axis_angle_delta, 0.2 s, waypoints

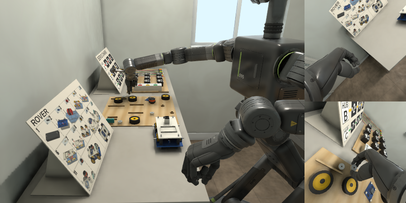R 508 -607 50, 0 0 -100, -18 -98 0, 17, tips 15 31 124, 24 63 125, 6 62 125, -10 42 56, -22 42 51. L 429 381 151, 0 0 -100, -91 42 0, 5, tips 15 -37 124, 24 -57 125, 6 -57 125, -10 -40 66, -22 -39 60. Base. Camera 641 809 551, -18 -91 -38, -98 20 0

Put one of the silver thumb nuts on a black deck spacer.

right position: -0.5 3.3 3.4; rotation: 0.00 0.00 1.00 18.0; gripper: 0.2; thumb: 0.1 1.1 -0.3; index: -0.1 -0.6 -0.1; middle: 0.0 -0.5 -0.2; ring: 0.0 0.0 0.1; little: 0.1 -0.1 0.1
left position: -0.1 0.0 0.1; rotation: 0.00 -1.00 0.00 0.1; gripper: 0.5; thumb: 0.0 0.1 0.0; index: 0.0 0.0 0.0; middle: -0.1 0.1 0.0; ring: 0.0 0.0 0.0; little: 0.0 0.0 0.0
base: 0.0 0.0 0.0
